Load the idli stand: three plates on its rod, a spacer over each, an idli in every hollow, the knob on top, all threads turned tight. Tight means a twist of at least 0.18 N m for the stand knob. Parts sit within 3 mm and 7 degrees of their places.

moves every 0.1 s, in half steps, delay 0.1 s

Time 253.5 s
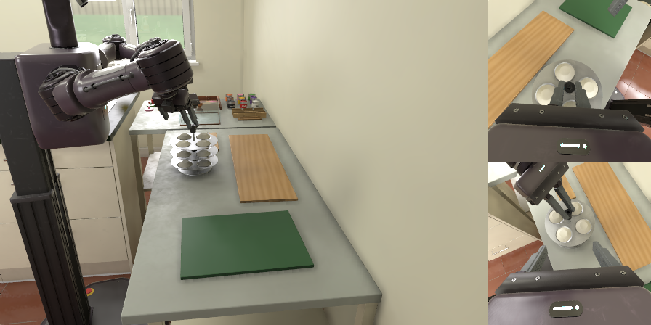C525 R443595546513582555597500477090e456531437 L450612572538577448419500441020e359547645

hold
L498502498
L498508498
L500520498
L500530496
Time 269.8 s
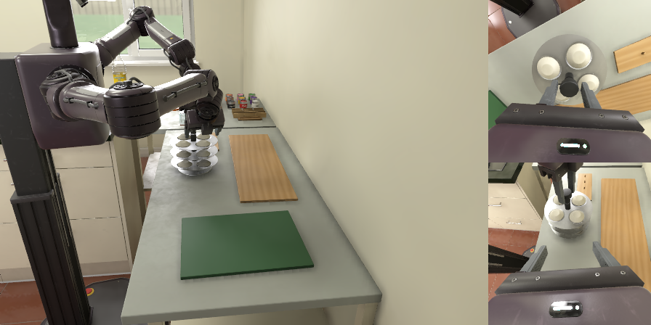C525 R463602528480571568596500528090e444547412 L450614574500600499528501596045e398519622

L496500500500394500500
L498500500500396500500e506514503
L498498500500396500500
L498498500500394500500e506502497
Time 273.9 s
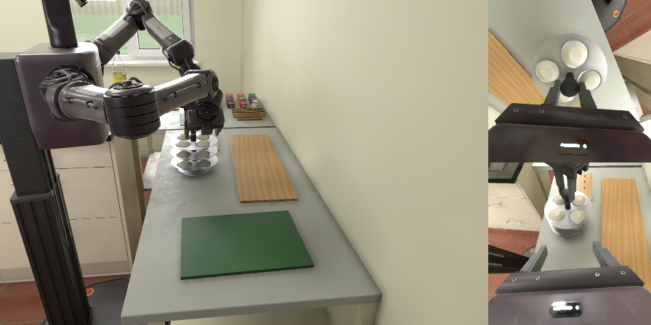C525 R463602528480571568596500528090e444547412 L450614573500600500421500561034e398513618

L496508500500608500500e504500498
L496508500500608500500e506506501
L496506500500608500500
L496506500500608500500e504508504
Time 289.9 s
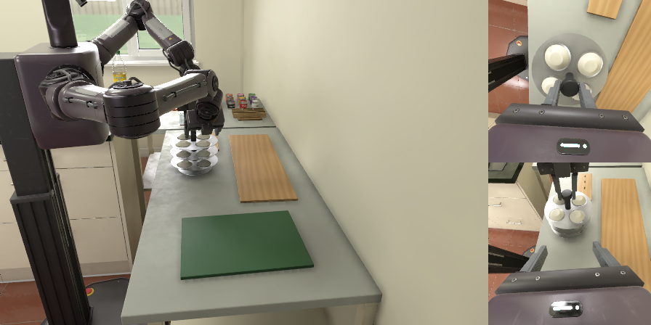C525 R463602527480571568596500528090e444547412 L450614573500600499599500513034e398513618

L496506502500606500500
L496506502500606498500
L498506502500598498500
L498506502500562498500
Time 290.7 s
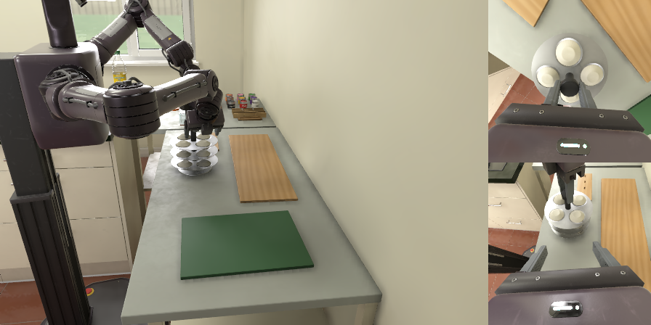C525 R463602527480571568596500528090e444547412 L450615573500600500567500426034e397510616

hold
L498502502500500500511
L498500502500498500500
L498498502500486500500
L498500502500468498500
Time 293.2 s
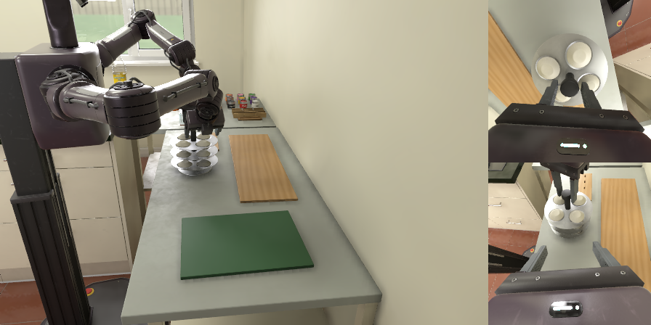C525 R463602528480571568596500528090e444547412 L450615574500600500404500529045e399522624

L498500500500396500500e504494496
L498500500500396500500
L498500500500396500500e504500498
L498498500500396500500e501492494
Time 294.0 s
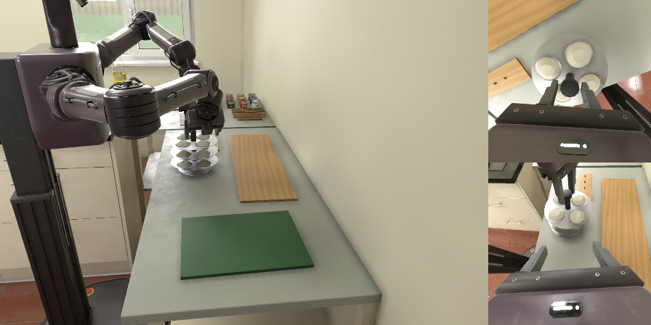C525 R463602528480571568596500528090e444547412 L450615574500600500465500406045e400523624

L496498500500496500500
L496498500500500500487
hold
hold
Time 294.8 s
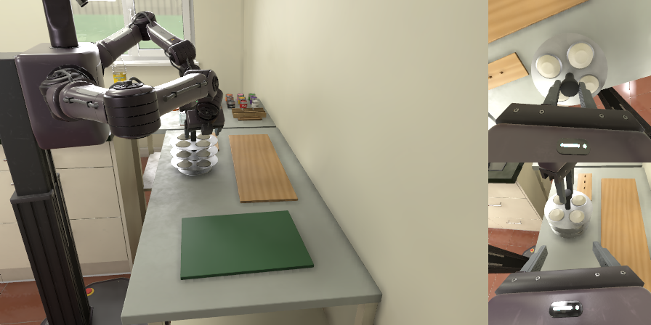C525 R463602528480571568596500528090e444547412 L450615573500600499469499405035e399523624

L498504500500514500500
L498508500500530500500
L498508500500560500500
L498508500500588498500e501488492
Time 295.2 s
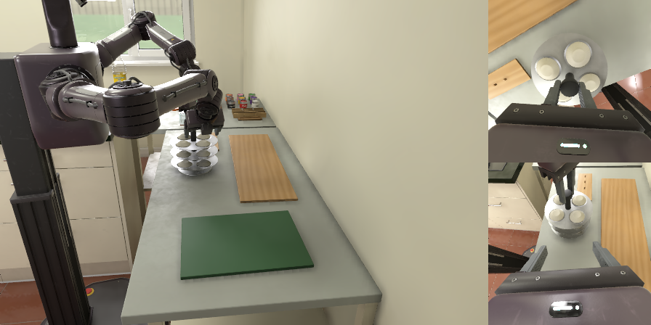C525 R463602528480571568596500528090e444547412 L450615573500600499453499412034e400523624

L498508500500598498500e501484490
L498508500502600500500e505486487
L498508500502602500500e505488487
L498508500500604498500e501486490
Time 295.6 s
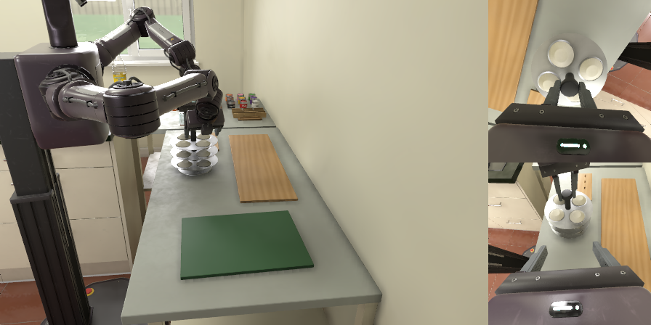C525 R463602528480571568596500528090e444547412 L450615574499600500406499465034e399520622

L498508500500602498500e501486490
L496508500500602498500e501486488
L496508500500602498500e501486488
L496508500500602498500e501486488
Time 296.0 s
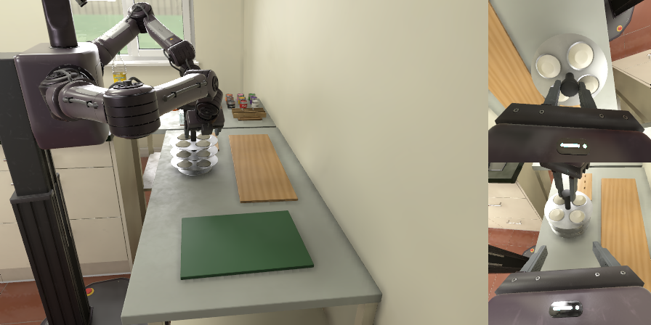C525 R463602528480571568596500528090e444547412 L450615574500600500408500539034e399516620

L496508500500602498500e501492492
L496508500500602498500e504506502
L496508500498602500500
L496508500498602500500e504506502
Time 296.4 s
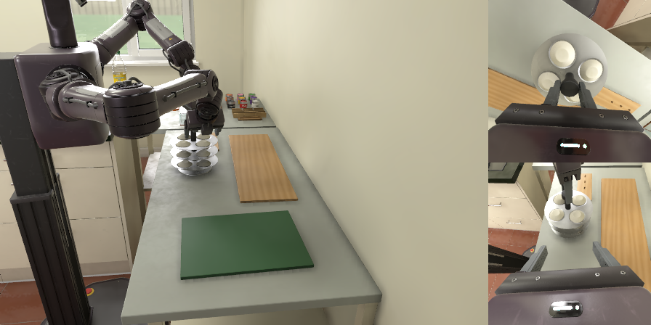C525 R463602527480571568596500528090e444547412 L450615573500600500460500592034e398514619

L496508500500602500500e504508504
L496506500500602500500
L496506500500602500500e504508502
L496506500500602500500
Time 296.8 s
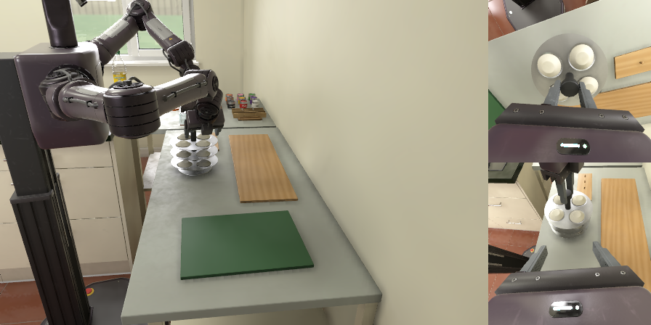C525 R463602528480571568596500528090e444547412 L450615573500600500535500594034e398513618

L496506502500602500500
L496506502500596500500e504506502
L496506502500560500500
hold
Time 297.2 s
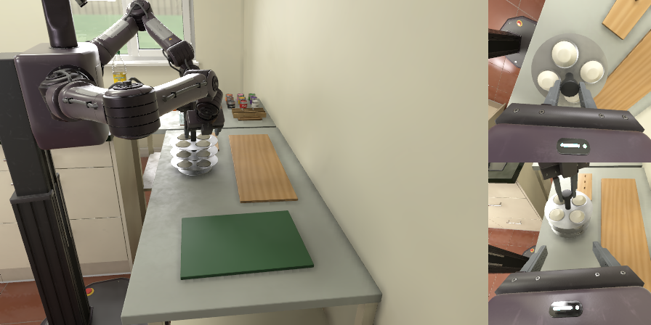C525 R463602527480571568596500528090e444547412 L450615573500600500587500550034e398514619

hold
hold
L496508502500508500500
L496510502500520500500
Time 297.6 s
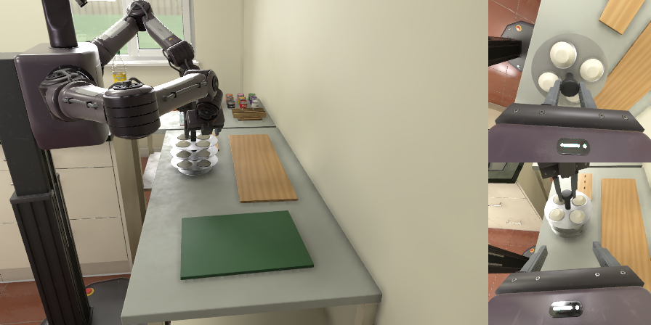C525 R463602527480571568596500528090e444547412 L450615573500600500589500546034e398514619

L496512502500528500500
L496512502500530500500
L496512502500530500500
L496512502500530500500
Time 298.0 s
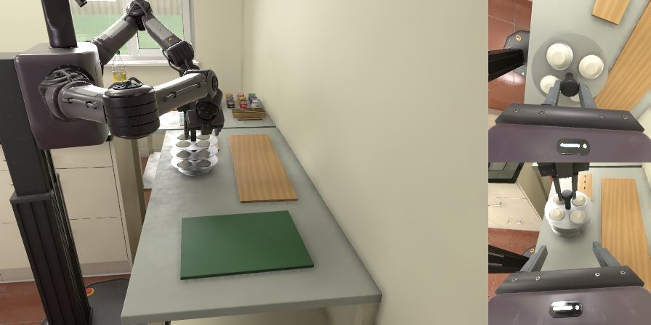C525 R463602527480571568596500528090e444547412 L450615573500600500596500529034e398513618

L496514502500530500500
L496514502500532500500
L496512502500528500500
L496512502500520500500
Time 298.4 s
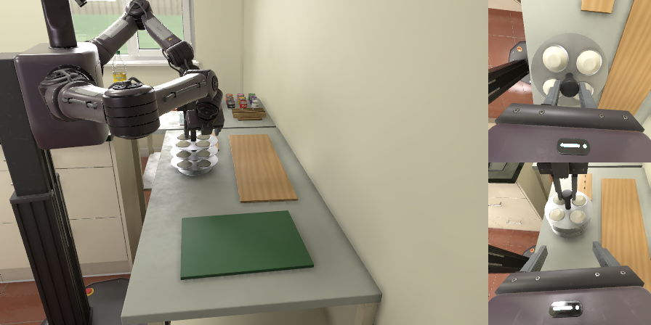C525 R463602527480571568596500528090e444547412 L450615573500600500600500510034e398513618

L496510502500516500500
L496510502500514500500
L496512502500512500500
L496512502500512500500
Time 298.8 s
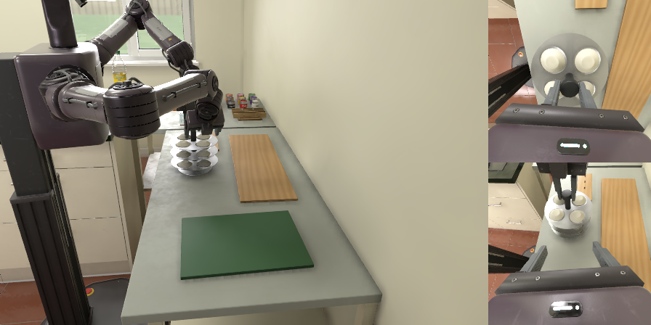C525 R463602527480571568596500528090e444547412 L450615573501600499600499501034e398512618

L496510502500510502500
L496510502500508502500
hold
hold
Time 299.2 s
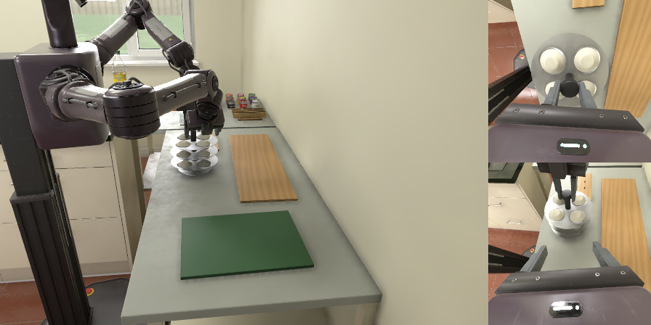C525 R463602527480571568596500528090e444547412 L450615573500600499600500496034e398512617

L496510502502508500500
L496510502502518500500
L496510502500524500500
L496510502500526500500
L496510502500528500500
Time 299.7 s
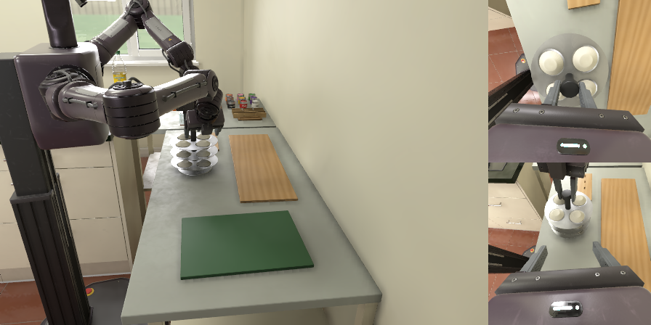C525 R463602527480571568596500528090e444547412 L450615573500600500599500488034e398512617

L496512502500528500500
L496512502500522502500
hold
L496510500500506500500
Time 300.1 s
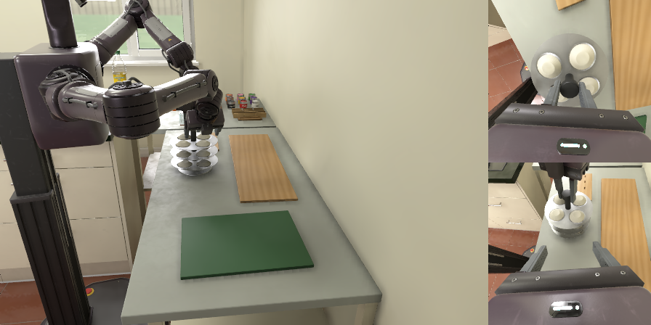C525 R463602527480571568596500528090e444547412 L450616573500600500596500472034e398511616

hold
hold
L496510502500508500500
L496510502500518500500
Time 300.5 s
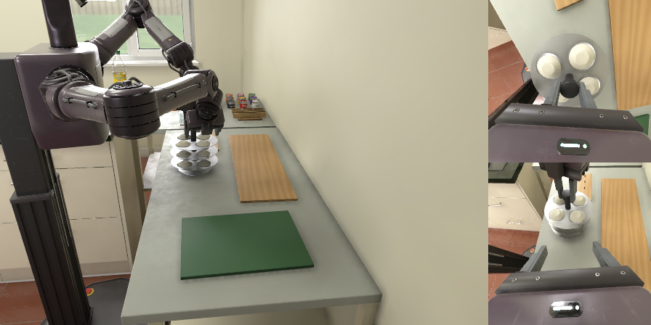C525 R463602528480571568596500528090e444547412 L450616573500600500595500470034e398511616

L496510500500524500500
L496510500500526500500
L496510500500528502500
L496510500500528502500
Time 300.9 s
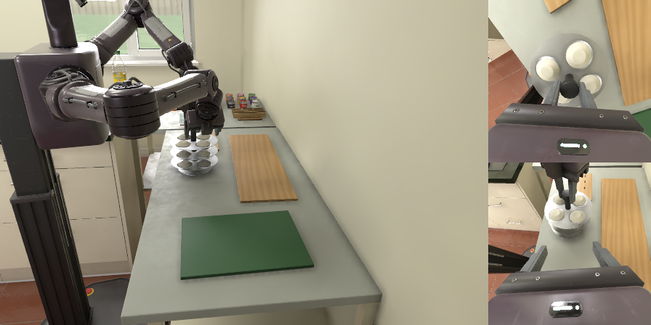C525 R463602528480571568596500528090e444547412 L450616573501600500590499457034e398510616

L496510502500522500500
hold
hold
L496508500500506500500
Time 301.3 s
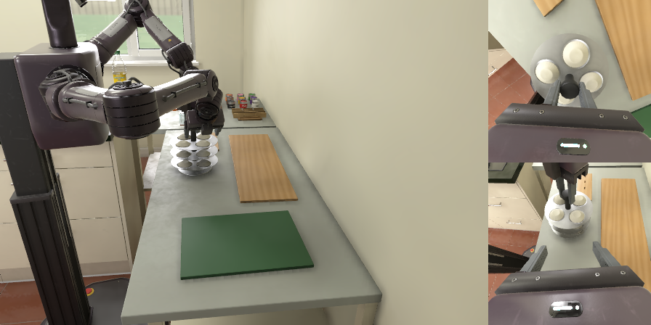C525 R463602527480571568596500528090e444547412 L450616573501600500585500448034e398510616

L496508500500514500500
L496508500500524502500
L496510500500528502500
L496510500500526500500
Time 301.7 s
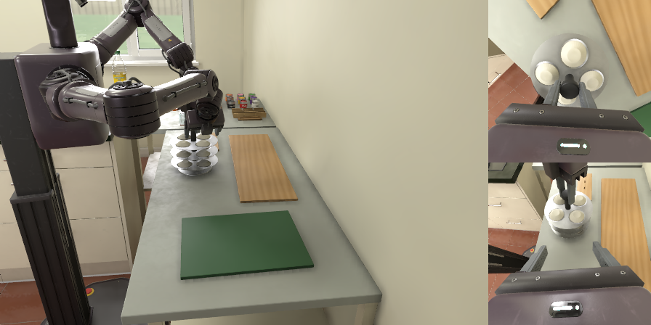C525 R463602528480571568596500528090e444547412 L450616573500600500579500439034e398510615

L496510500500526500500
L496510500500526500500
L496510500500518500500
hold
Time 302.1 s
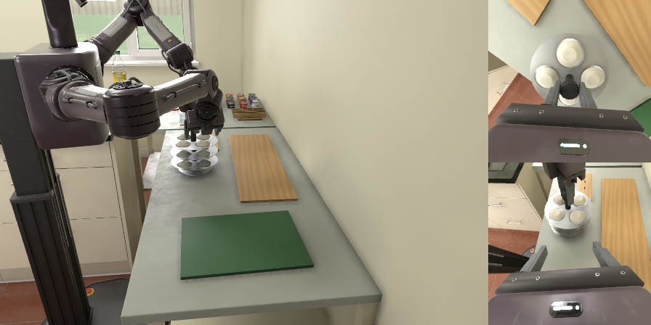C525 R463602528480571568596500528090e444547412 L450617573501600500569500428034e398509614

hold
L496504500498504502516
L496498500
L496494500500504500500
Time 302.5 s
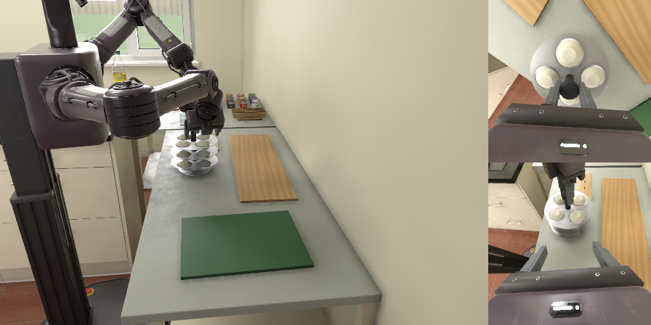C525 R463602528480571568596500528090e444547412 L450617573500600500568500427034e398509614

L496488500
L496474500
L494462501
L490452503500496500500
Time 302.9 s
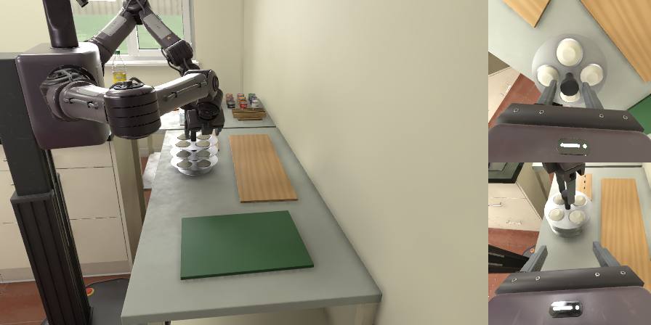C525 R463602528480571568596500528090e444547412 L450613574500600500567500426050e396508614

L483448506500490500500
L467464512500480500500
L454484517500470500500
L446500520500466502500
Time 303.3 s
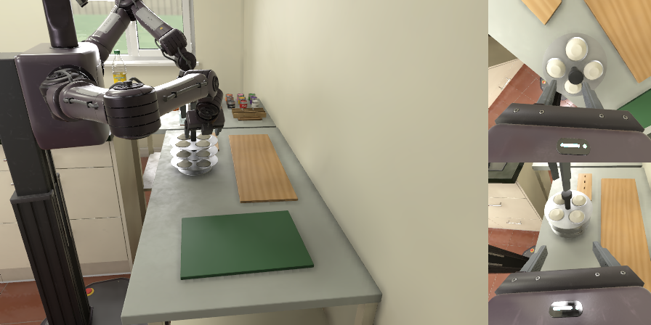C525 R463602527480571568596500528090e444547412 L445604575501600500575500434050e389504617

L448506518500466500500e473528541
L450510518500466500500
L450512518500466500500
L450512518500466500500e472530535
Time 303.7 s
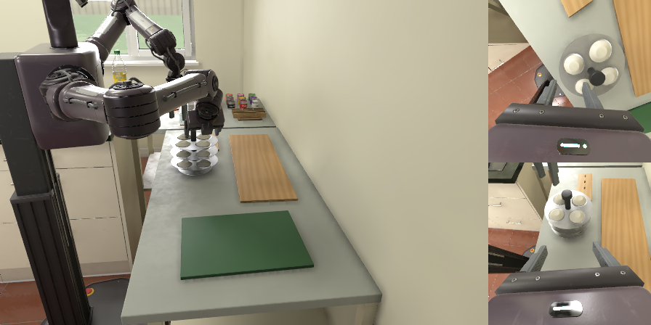C525 R463602528480571568596500528090e444547412 L434606579500600500590500456050e381509625

L450514516500468502500e475540541
L450514518500468500500
L452514518500468500500
L457510515500472500500
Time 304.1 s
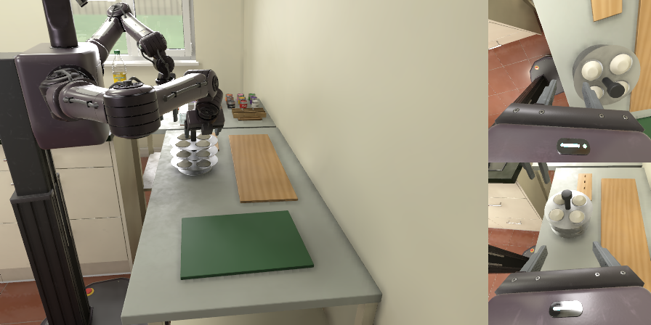C525 R463602528480571568596500528090e444547412 L423609583501600500598499480050e374516633

L465508512500478502500
L477504507500486500500
L488502501500492500500
L494500501
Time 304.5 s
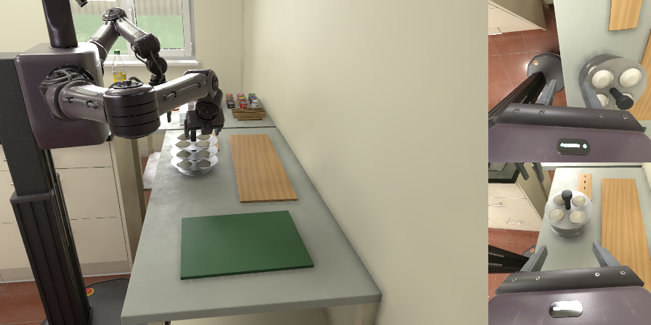C525 R463602528480571567596500528090e444547412 L417610586501600500600499494050e367521637

hold
L498500498
hold
hold
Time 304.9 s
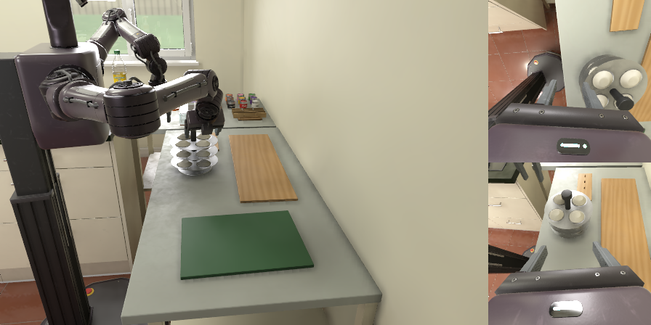C525 R463602528480571567596500528090e444547412 L417611586500600500600500495050e367521637

hold
hold
hold
hold
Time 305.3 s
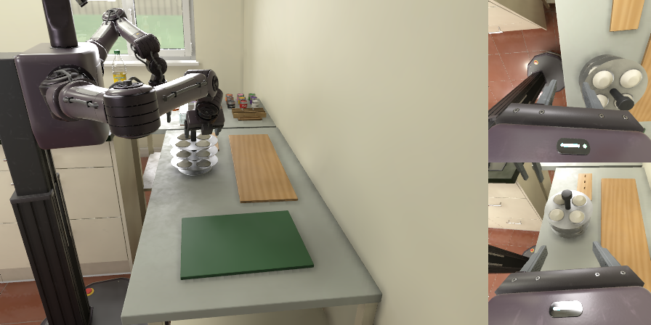C525 R463602528480571567596500528090e444547412 L417611586500600500600500495050e367521637

hold
hold
hold
hold
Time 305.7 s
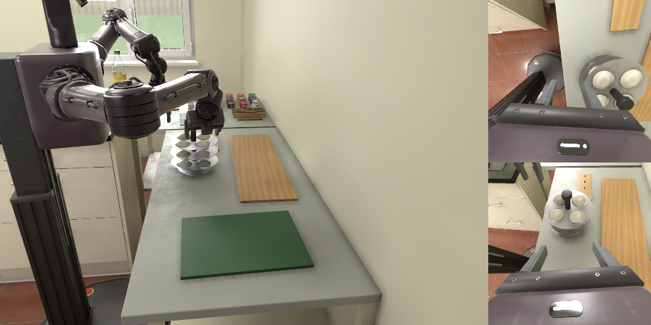C525 R463602528480571567596500528090e444547412 L417611586500600500600500495050e367521637

done
